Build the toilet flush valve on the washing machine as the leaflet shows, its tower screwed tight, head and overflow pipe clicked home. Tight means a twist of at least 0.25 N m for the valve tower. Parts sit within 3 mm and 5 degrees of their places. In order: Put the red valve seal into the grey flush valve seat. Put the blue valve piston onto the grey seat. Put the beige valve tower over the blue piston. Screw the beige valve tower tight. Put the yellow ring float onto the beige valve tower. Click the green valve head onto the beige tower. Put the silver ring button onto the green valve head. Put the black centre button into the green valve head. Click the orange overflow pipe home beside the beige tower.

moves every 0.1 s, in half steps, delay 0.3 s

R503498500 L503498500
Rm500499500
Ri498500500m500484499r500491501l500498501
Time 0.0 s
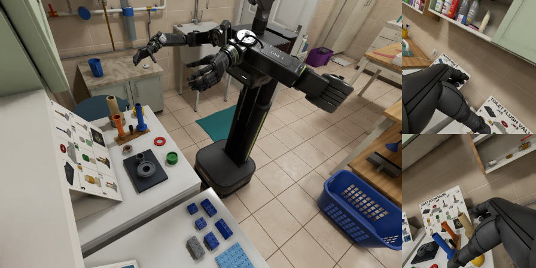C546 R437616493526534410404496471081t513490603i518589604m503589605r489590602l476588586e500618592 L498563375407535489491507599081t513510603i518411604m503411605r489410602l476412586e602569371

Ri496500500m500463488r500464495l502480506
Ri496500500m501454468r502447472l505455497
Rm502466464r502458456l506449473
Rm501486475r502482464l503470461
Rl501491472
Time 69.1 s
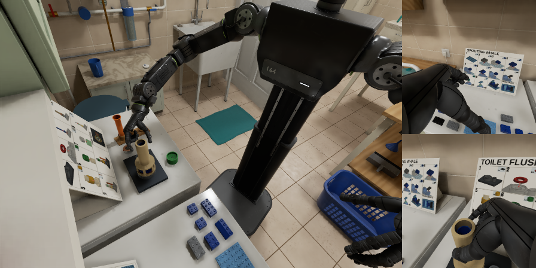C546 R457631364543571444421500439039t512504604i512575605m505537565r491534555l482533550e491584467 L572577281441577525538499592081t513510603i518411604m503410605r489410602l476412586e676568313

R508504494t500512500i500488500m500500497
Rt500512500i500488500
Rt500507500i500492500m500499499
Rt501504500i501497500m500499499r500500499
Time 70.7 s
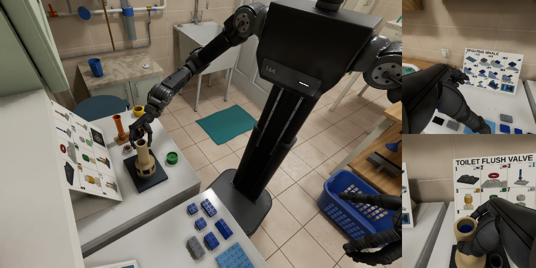C546 R458632364510571430401501487021t511517604i514565606m505538555r492533550l482533545e513605464 L572577281441577525538500593081t513510603i518411604m503410605r489410602l476412586e676568313

hold
R495498506
R500498503498488499500
Rt501521494r500501499
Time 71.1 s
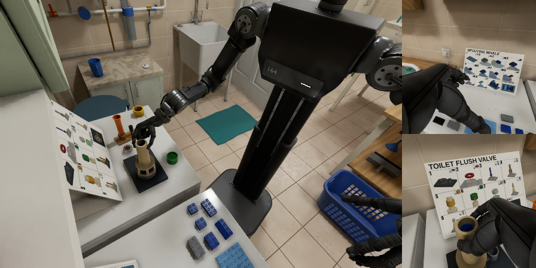C546 R458632363502572430400500497021t512519604i513566606m505538553r492534548l482535543e518609461 L573577281441577525538500592081t513510603i518411604m503410605r489410602l476412586e676568313

R506496500500502500500i502475493
R506498500500508500500t501520495i502476494
R507498501500516500500t502521494i503474493r499501499
R507498501500524500500
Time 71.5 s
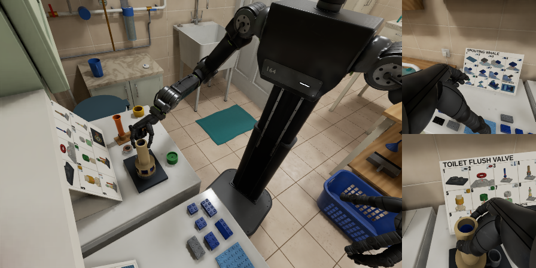C546 R458632363506571430400500492021t511518604i513565605m505538553r492535548l482535543e515607462 L572577280441577525538499593081t513510603i518411604m503410605r489410602l476412586e676568313

R507498501500528500500
R507498501500532500500r500501500
R507498501500532500500
R508498499499532502500
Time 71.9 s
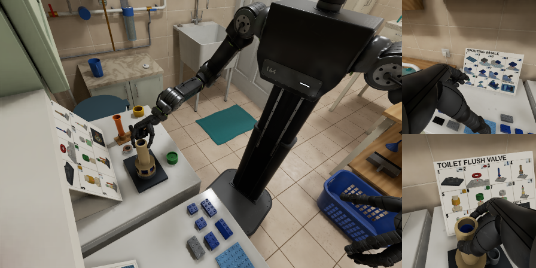C546 R458632363499571430400501502021t511518604i514565606m505538553r491536547l482535543e519610460 L572577281441577525538499593081t513510603i518411604m503410605r489410602l476412586e676568313

R510498501499532502500
R510498501499528502500
R509498502500522500500
R507498501500514500500
